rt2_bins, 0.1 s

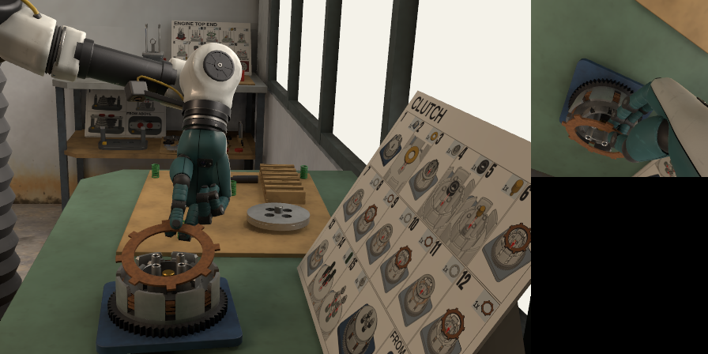R 176 -747 902, -60 -70 -38, 23 30 -93, 0, tips 15 40 124, 23 53 125, 6 53 125, -10 43 56, -22 42 51. Base. Camera -173 -1388 1175, 58 77 -28, 81 -59 4

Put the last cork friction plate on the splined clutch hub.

0 128 128 126 128 128 128 254 128 128 128 128 128 128 128 128 128 128 128 128 128 128 128 128 128 128
